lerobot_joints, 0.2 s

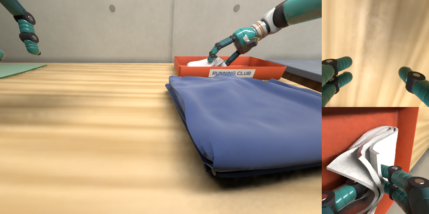R joints 94 46 -67 24 -41 75 81, 713 -214 54, 19 76 -62, 0 63 77, 3, tips 0 -13 145, 12 7 148, -12 8 148. L joints 94 86 -58 124 105 -90 -113, 406 244 132, -5 -8 -100, 99 10 -6, 62, tips 0 40 146, 12 -39 147, -12 -39 147. Torso joints 405. Base. Head 0 32. Camera 188 0 154, 85 0 -53, 0 -100 0
{"right_j1.pos": 94.2, "right_j2.pos": 46.0, "right_j3.pos": -67.2, "right_j4.pos": 24.2, "right_j5.pos": -40.5, "right_j6.pos": 75.0, "right_j7.pos": 81.4, "right_grip.pos": 3, "right_thumb_x.pos": 0.0, "right_thumb_y.pos": -12.7, "right_thumb_z.pos": 144.6, "right_index_x.pos": 11.5, "right_index_y.pos": 7.3, "right_index_z.pos": 148.0, "right_middle_x.pos": -11.5, "right_middle_y.pos": 8.4, "right_middle_z.pos": 147.9, "left_j1.pos": 94.4, "left_j2.pos": 86.4, "left_j3.pos": -58.2, "left_j4.pos": 123.5, "left_j5.pos": 105.4, "left_j6.pos": -89.5, "left_j7.pos": -113.0, "left_grip.pos": 49, "left_thumb_x.pos": 0.0, "left_thumb_y.pos": 40.0, "left_thumb_z.pos": 145.5, "left_index_x.pos": 11.5, "left_index_y.pos": -38.6, "left_index_z.pos": 146.6, "left_middle_x.pos": -11.5, "left_middle_y.pos": -39.0, "left_middle_z.pos": 146.6, "t1.pos": 404.9, "forward.pos": 0.0, "left.pos": 0.0, "turn_left.pos": 0.0, "pan.pos": 0.1, "tilt.pos": 32.0}

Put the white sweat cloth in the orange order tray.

{"right_j1.pos": 93.9, "right_j2.pos": 44.1, "right_j3.pos": -66.3, "right_j4.pos": 19.5, "right_j5.pos": -39.5, "right_j6.pos": 77.2, "right_j7.pos": 78.8, "right_grip.pos": 0, "right_thumb_x.pos": 0.0, "right_thumb_y.pos": 4.9, "right_thumb_z.pos": 136.8, "right_index_x.pos": 11.5, "right_index_y.pos": -9.0, "right_index_z.pos": 140.1, "right_middle_x.pos": -11.5, "right_middle_y.pos": -8.5, "right_middle_z.pos": 139.7, "left_j1.pos": 94.4, "left_j2.pos": 86.4, "left_j3.pos": -58.2, "left_j4.pos": 123.5, "left_j5.pos": 105.4, "left_j6.pos": -89.5, "left_j7.pos": -113.0, "left_grip.pos": 49, "left_thumb_x.pos": 0.0, "left_thumb_y.pos": 39.7, "left_thumb_z.pos": 145.5, "left_index_x.pos": 11.5, "left_index_y.pos": -39.0, "left_index_z.pos": 146.6, "left_middle_x.pos": -11.5, "left_middle_y.pos": -39.5, "left_middle_z.pos": 146.3, "t1.pos": 404.9, "forward.pos": -0.1, "left.pos": 0.0, "turn_left.pos": 0.0, "pan.pos": 0.0, "tilt.pos": 32.0}
